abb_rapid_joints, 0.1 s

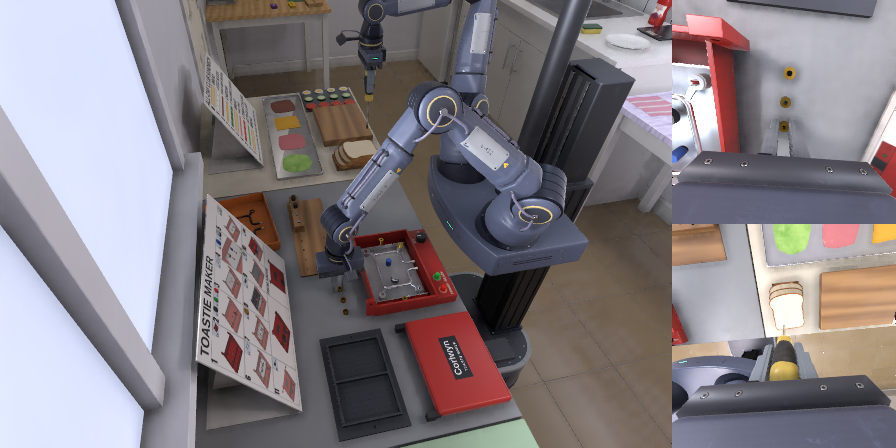R joints -31 -10 -36 105 -26 82 -1, 320 -354 1110, 0 0 -100, 0 -100 0, 29. L joints -30 60 -45 89 26 44 74, 525 183 833, 0 0 -100, 100 1 0, 13. Torso joints 525. Base. Camera 662 840 1691, -14 -71 -69, -98 20 -1
T_ROB_R: MoveAbsJ [-30.7,-10.3,-36.1,105.4,-26.3,81.8,-1.4], vmax, fine, tool0;
T_ROB_R: g_MoveTo 29.3;
T_ROB_L: MoveAbsJ [-29.6,60.4,-44.7,89.1,26.2,43.9,73.8], vmax, fine, tool0;
T_ROB_L: g_MoveTo 13.1;
Set_torso [524.7];
Set_base [0.0,0.0,0.0];

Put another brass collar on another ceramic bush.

T_ROB_R: MoveAbsJ [-30.7,-10.3,-36.0,105.3,-26.3,81.9,-1.4], vmax, fine, tool0;
T_ROB_R: g_MoveTo 0.3;
T_ROB_L: MoveAbsJ [-29.6,60.2,-44.8,89.1,26.1,44.0,73.8], vmax, fine, tool0;
T_ROB_L: g_MoveTo 0.0;
Set_base [-0.1,-0.1,0.0];
